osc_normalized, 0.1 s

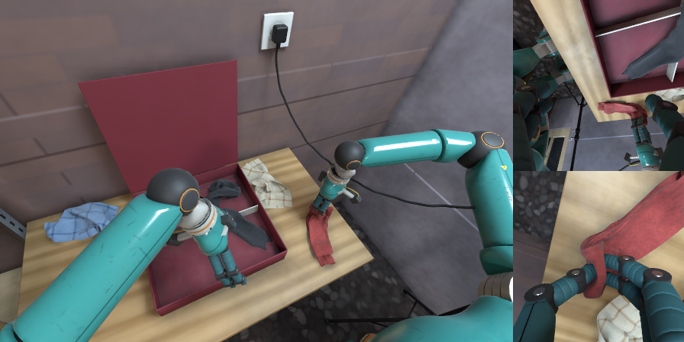R 504 -146 793, 2 0 -100, -42 91 -1, 3, tips 0 -10 144, 12 10 145, -12 11 145. L 425 189 932, -12 -36 -93, 95 -30 0, 110, tips 0 64 146, 12 -63 147, -12 -63 147. Base. Camera 224 278 1447, 56 -34 -75, -43 -90 8

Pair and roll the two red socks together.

[-0.006, 0.007, 0.017, -0.065, -0.029, 0.005, 1.00, 0.000, 0.007, -0.004, 0.000, 0.000, 0.000, 0.000, 0.000, 0.000, 0.000, 0.000, 0.000, 0.000, 0.000, 0.000, -0.74, 0.000, 0.000, 0.000, 0.000, 0.000, 0.000, 0.000, 0.000, 0.000, 0.000, 0.000, 0.000]
